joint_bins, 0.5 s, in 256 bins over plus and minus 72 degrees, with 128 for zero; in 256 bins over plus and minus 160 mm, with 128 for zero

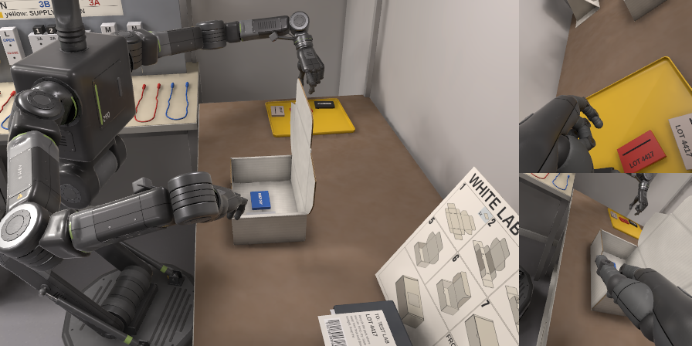R joints 62 60 -38 80 115 -98 -61, 447 -339 121, -10 15 -98, 11 98 14, 0, tips 65 95 80, 23 80 105, 5 84 111, -13 78 106, -32 69 91. L joints 84 58 -69 49 113 -83 -70, 552 462 84, 1 -1 -100, -51 86 -1, 38, tips 15 -11 114, 15 -83 115, 7 -44 74, -10 -40 66, -21 -39 60. Torso joints 276. Base. Camera 684 -1005 720, -17 81 -56, 98 19 -1

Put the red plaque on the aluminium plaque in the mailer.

128 128 128 128 128 128 128 0 128 128 128 128 128 128 128 128 128 128 128 128 128 128 128 117 130 125 134 133 138 121 102 128 128 128 128 128 128 128 128 129 128 128 128 128 128 128 127 128 128 128
